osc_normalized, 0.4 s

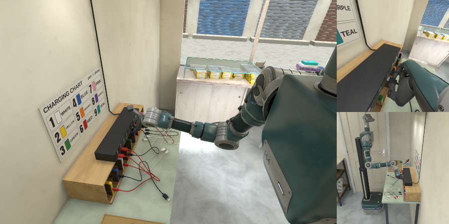R 540 -467 125, 50 0 -86, 6 -100 3, 5, tips 17 33 106, 18 60 108, 7 45 63, -10 43 56, -22 42 51. Base. Camera 291 280 731, 9 -84 -54, -99 -12 3

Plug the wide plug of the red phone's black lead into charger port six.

[0.000, 0.000, 0.000, 0.000, 0.000, 0.000, 1.00, 0.008, 0.019, -0.009, 0.006, -0.019, -0.009, 0.000, 0.000, 0.000, 0.000, 0.000, 0.000, 0.000, 0.000, 0.000, 0.000, 0.000, 0.000]
